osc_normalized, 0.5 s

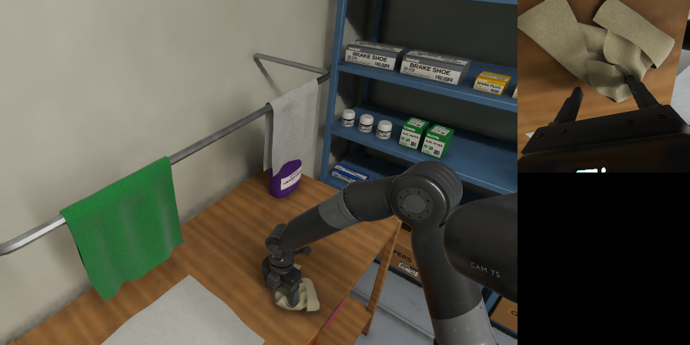R 418 326 855, 0 0 -100, -70 -71 0, 83. Camera -207 417 1760, 81 -5 -59, -7 -100 -2

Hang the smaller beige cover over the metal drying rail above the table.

[0.023, -0.027, 0.214, 0.000, 0.000, 0.000, -0.55]
